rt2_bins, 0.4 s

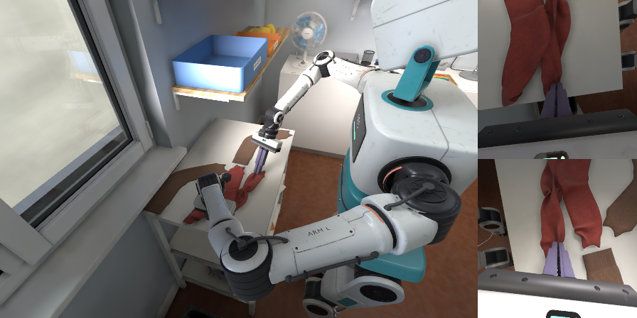R 448 -164 798, 15 38 -91, 93 -36 0, 3. L 496 153 798, 0 -14 -99, -100 1 -1, 3. Base. Camera 254 578 1545, 27 -70 -66, -94 -34 -2

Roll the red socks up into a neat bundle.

0 104 129 153 129 128 133 253 91 132 149 127 130 123 255 128 128 128
